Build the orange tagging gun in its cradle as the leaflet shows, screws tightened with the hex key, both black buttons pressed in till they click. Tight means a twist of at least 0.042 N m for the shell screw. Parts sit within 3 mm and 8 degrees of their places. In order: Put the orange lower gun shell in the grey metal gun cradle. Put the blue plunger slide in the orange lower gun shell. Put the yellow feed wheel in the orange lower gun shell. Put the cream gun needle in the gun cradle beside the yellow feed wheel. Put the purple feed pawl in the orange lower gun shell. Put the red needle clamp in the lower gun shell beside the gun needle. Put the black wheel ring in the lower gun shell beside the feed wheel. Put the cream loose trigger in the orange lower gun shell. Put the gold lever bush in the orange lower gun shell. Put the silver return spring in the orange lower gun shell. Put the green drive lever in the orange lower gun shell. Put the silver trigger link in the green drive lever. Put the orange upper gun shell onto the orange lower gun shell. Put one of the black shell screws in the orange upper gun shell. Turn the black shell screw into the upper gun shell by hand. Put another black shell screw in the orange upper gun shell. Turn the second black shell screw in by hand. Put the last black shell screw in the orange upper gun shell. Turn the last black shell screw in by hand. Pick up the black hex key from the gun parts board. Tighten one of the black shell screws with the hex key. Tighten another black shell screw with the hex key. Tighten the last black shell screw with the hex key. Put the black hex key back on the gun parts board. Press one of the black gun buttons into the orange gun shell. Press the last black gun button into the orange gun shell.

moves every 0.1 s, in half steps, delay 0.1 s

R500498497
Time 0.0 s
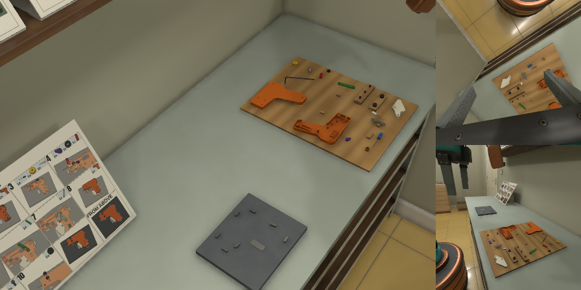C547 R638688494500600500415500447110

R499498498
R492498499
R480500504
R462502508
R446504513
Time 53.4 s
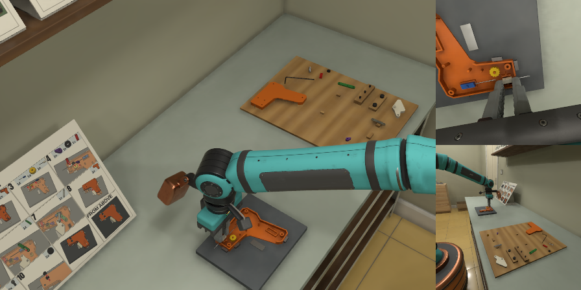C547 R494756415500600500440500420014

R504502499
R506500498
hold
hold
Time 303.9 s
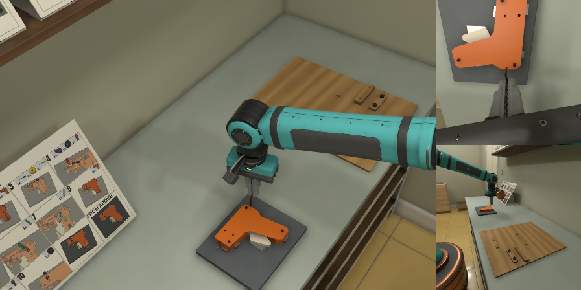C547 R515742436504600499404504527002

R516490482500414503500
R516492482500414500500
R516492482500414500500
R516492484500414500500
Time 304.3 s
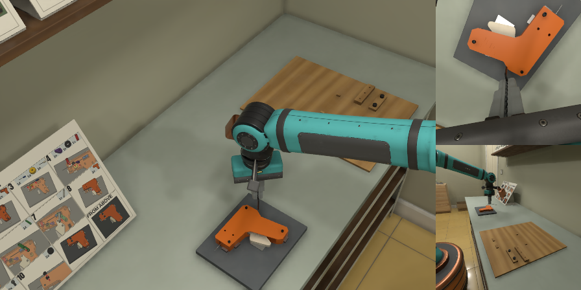C547 R517741433503600501403504477002

R516492482500414500500
R517494483500414500500
R516496482500414500500
R516496482498412501500
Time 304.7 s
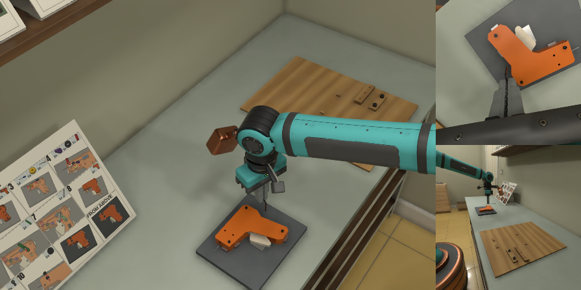C547 R520740431503600503425504433002

R516496482498412501500
R516496482498414501500
R516498482500414500500
R516498482500414500500
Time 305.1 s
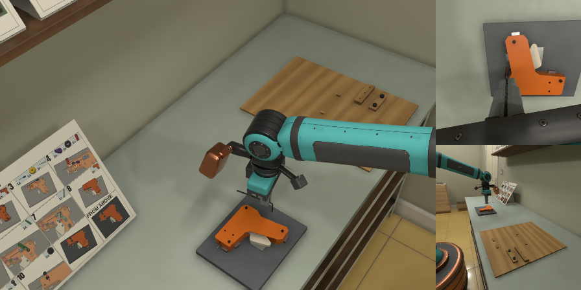C547 R522740427501600503473503404002

R516498482500414500500
R517496483500414503500
R517496483498414501500
R516498482500414500500
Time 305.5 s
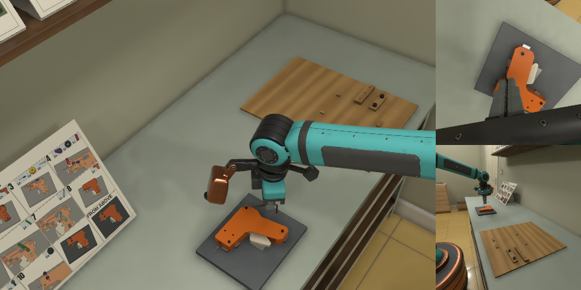C547 R524740425499600503516504401002

R516498482500414500500
R516498482500412500500
R516496482500412500500
R516498482500412500500
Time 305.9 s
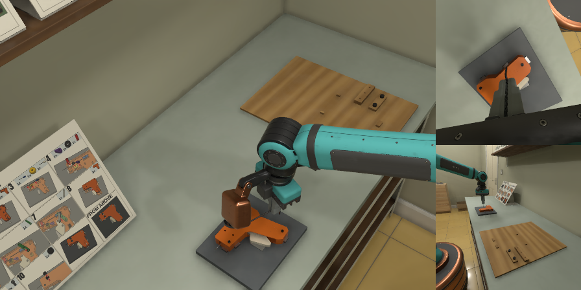C547 R527740422497600503562504422002

R516500482500414500500
R516500482500414500500
R516498482500414500500
R516498482500414500500
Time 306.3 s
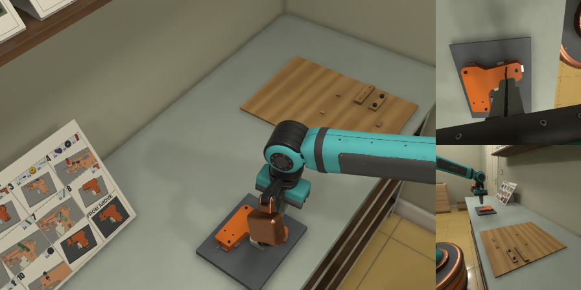C547 R529740419496600502592504461002

R516498482500414500500
R516500482500414500500
R516500482500414500500
R514500483500418500500
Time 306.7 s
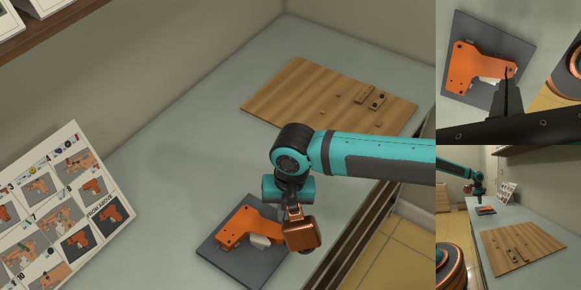C547 R531740416496600500599504510002

R513500484500428500500
R511500485500438500500
R510504487500454497500
R511506488500468497500
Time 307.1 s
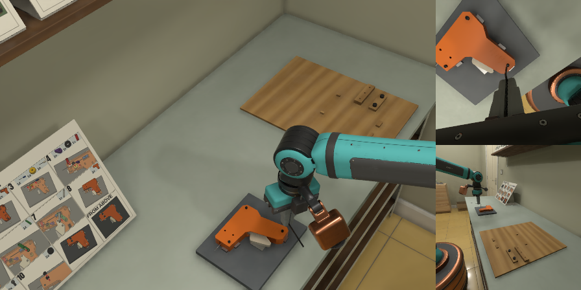C547 R533740414496600498588504546002

R508506491
hold
R503500497
hold
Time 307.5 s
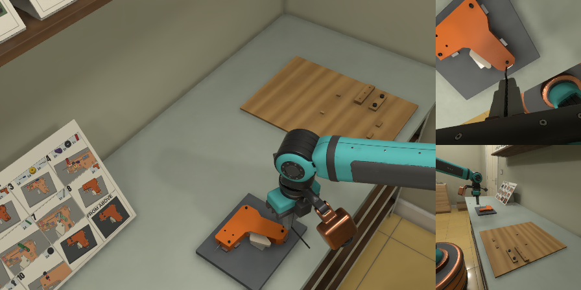C547 R534742413498600498585503552002

hold
R501506502500498500500
R501512504502498499500
R501516504
R501516504
R501512502
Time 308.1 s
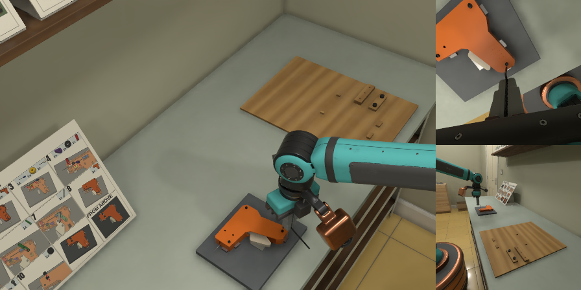C547 R534744413498600498585502553002

R502510499
R502506499
R502506499
R502504499
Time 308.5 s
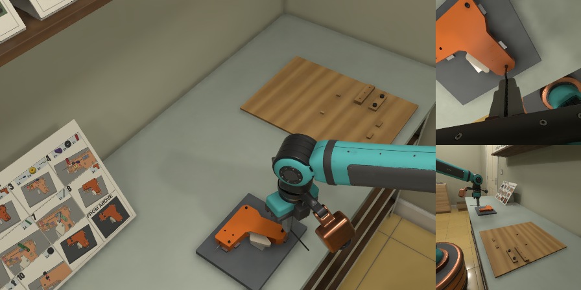C547 R534746413498600498585502553002

R502504499
hold
hold
hold
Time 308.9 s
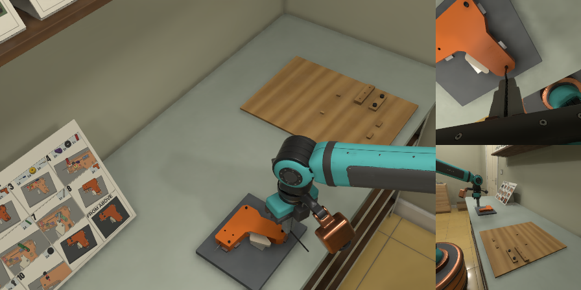C547 R534746413498600498585502553002

R497498497500534500500
R493498495500568500500
R488498495500596500500
R486498496500604500500
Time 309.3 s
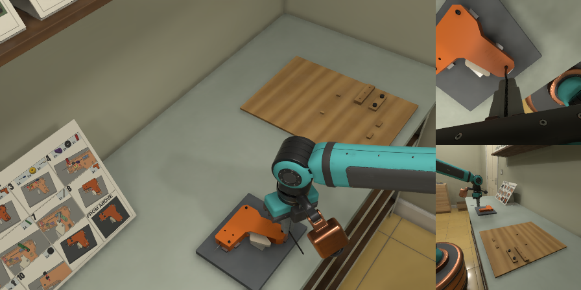C547 R532747413498600499598502519002

R484498500500606500500
R486498501498606501500
R485498504500606503500
R487498506501606502500
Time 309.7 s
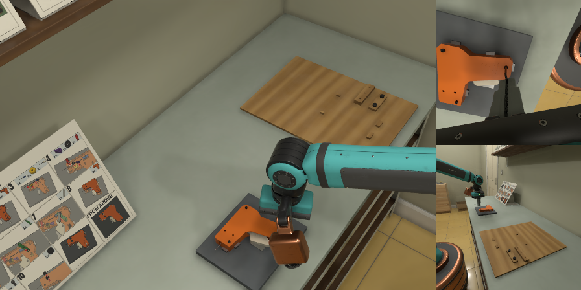C547 R530746413498600500594501466002

R486498509501606502500
R489498512501606502500
R492498512501606502500
R496498514501606502500
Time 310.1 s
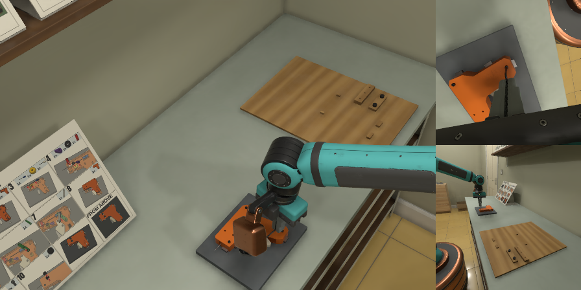C547 R527747415499600501557502418002

R497498515500606500500
R500498516500606500500
R501498517502606499500
R503498516502606499500
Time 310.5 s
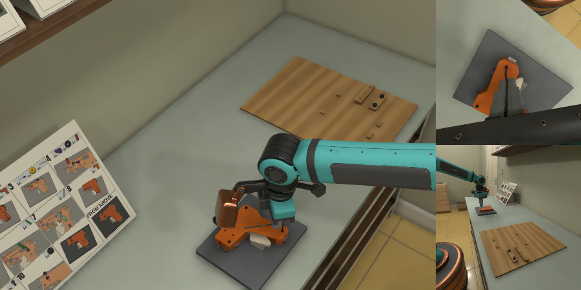C547 R527747417500600501500501400002

R506498516503606500500
R509498514503606500500
R511498514503606500500
R513498513503604500500
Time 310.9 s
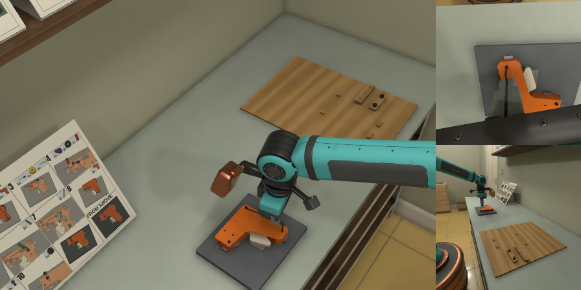C547 R528747420501600502442502419002

R516498510502604499500
R516498507502604499500
R518498506502606499500
R518498503502606499500
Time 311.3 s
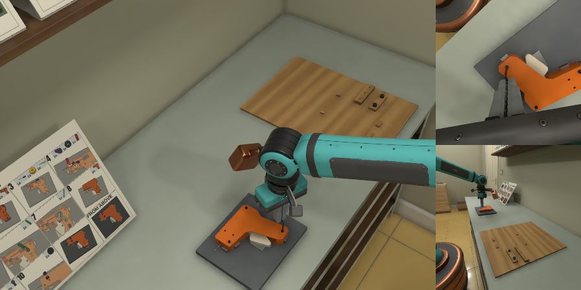C547 R530747422502600501406502466002

R518498500500606500500
R517498499500606500500
R517498496502606499500
R518498493502606499500
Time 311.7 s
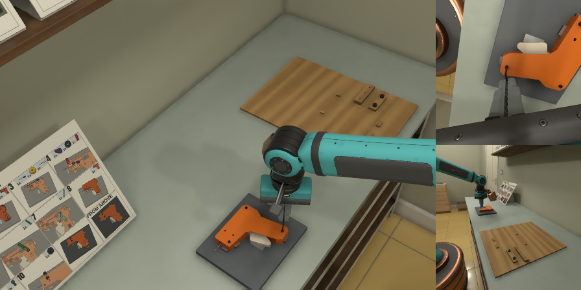C547 R532747422502600500404502526002

R516498492502606499500
R515498490500606500500
R514498489500606500500
R513498487500598497500
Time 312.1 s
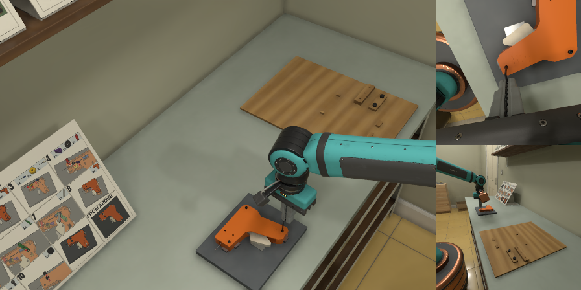C547 R535747420501600499436502577002

R506498492500552497500
R503498500500500497500
R499498506499458498500
R498498507500444500500
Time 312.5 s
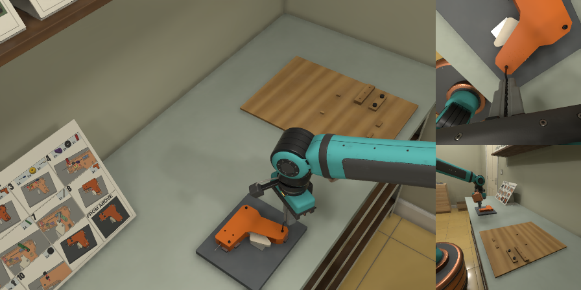C547 R535747420502600498448502586002

R499498506500456500500
hold
hold
hold
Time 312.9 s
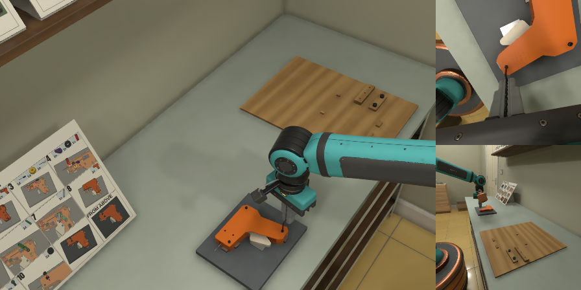C547 R535747420502600498433502574002

hold
R503496500
R503492500502498499500
R503490500
R503488500
hold
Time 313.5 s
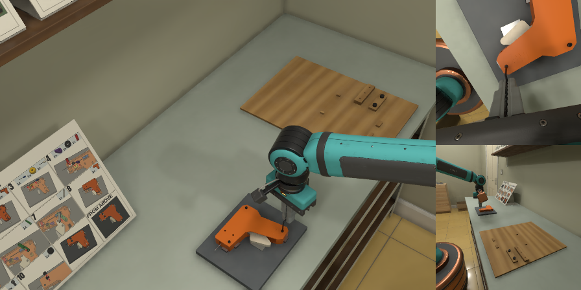C547 R535745421503600499432502573002

R502494499
R502496499498502501500
hold
hold
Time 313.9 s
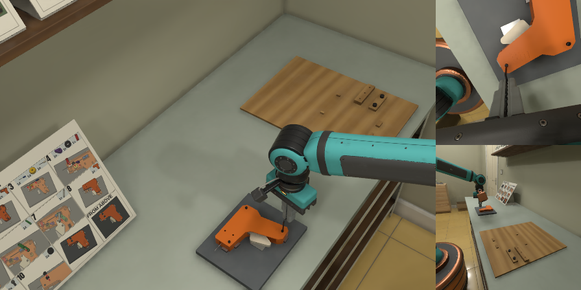C547 R535745421502600499433503574002

hold
R502494499500484500500
R500488497500466500500
R497482497500442500500
